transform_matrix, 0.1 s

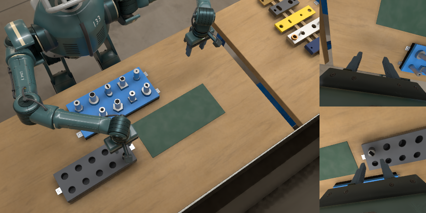R 558 -83 116, -1 0 -100, 1 -100 0, 42. L 360 379 157, 0 0 -100, 1 -100 0, 60. Base. Camera 882 -210 1253, -31 27 -91, 53 84 6
right matrix: 1.000 0.015 -0.008 0.558 0.015 -1.000 0.000 -0.083 -0.008 0.000 -1.000 0.116; gripper: 0.042
left matrix: 1.000 0.014 -0.003 0.360 0.014 -1.000 -0.003 0.379 -0.003 0.003 -1.000 0.157; gripper: 0.060
base: 0.000 0.000 0.000

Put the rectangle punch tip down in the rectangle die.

right matrix: 1.000 0.015 0.001 0.573 0.015 -1.000 -0.001 -0.084 0.001 0.001 -1.000 0.096
left matrix: 1.000 0.014 -0.004 0.360 0.014 -1.000 -0.004 0.379 -0.004 0.004 -1.000 0.157
